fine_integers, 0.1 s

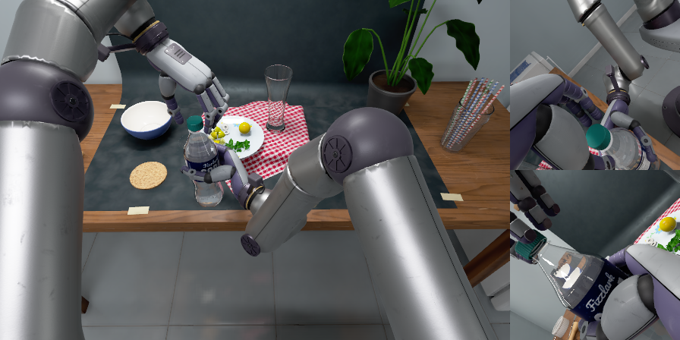R 539 195 137, 4 100 1, 100 -4 -2, 40, tips 17 27 135, 26 86 137, 6 80 136, -15 83 133. L 545 168 249, -3 -2 -100, 29 96 -3, 51, tips 16 -17 137, 26 -85 138, 5 -86 138, -15 -86 134. Camera 74 13 635, 67 5 -74, 7 -100 -1
53871,19456,13670,-12430,-11678,-12267,3992,1664,2678,13497,2566,8593,13706,550,8045,13632,-1472,8347,13294,54484,16828,24888,-4500,-30790,340,5149,1622,-1748,13677,2558,-8529,13778,550,-8564,13804,-1492,-8603,13397

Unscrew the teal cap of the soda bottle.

53868,19431,13466,-12465,-11660,-12224,2542,1714,5192,12825,2685,6753,13436,550,7468,13462,-1775,7886,13241,54498,16851,24895,-4497,-30790,338,4195,1622,-2239,13677,2559,-8037,13778,550,-8039,13804,-1490,-8081,13398
